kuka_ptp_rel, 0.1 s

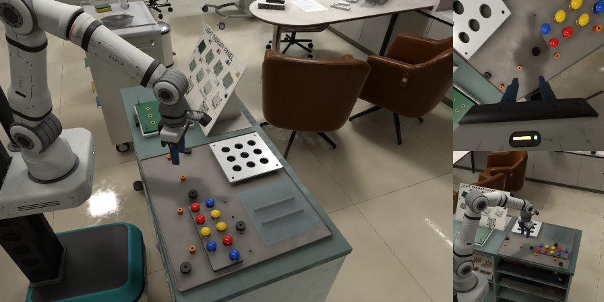R joints 27 14 107 0 60 -2, 480 -209 145, -1 0 -100, -41 -91 0, 42. Torso joints 455. Base. Camera 452 -918 781, 18 73 -66, 97 -22 1

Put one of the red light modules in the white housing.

PTP_REL {A1 1.47, A2 2.37, A3 -1.32, A4 -0.08, A5 -1.26, A6 0.99}
